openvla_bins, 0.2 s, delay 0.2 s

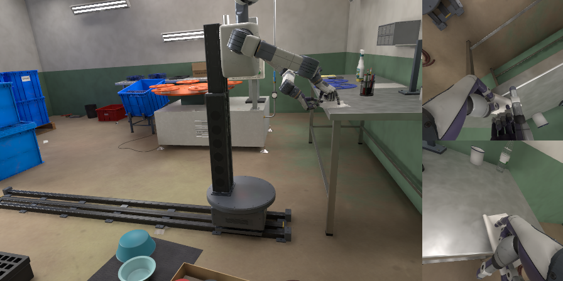R 701 -229 1643, 19 84 51, 75 20 -62, 73, tips 15 -12 123, 15 107 122, 6 44 74, -10 40 67, -21 39 60. L 648 -222 1628, 98 -2 -18, -7 -96 -26, 0, tips 15 -39 125, 19 -52 126, 6 -45 63, -10 -43 56, -22 -42 51. Base. Camera 1146, -7 -95 -30

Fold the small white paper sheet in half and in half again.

128 128 128 128 128 128 147 128 128 128 129 124 129 128 128 128 128 128 128 128 128 128 128 128 128 128 128 128 0 128 128 128 128 128 128 128 128 128 128 128 128 128 128 128 128 128 128
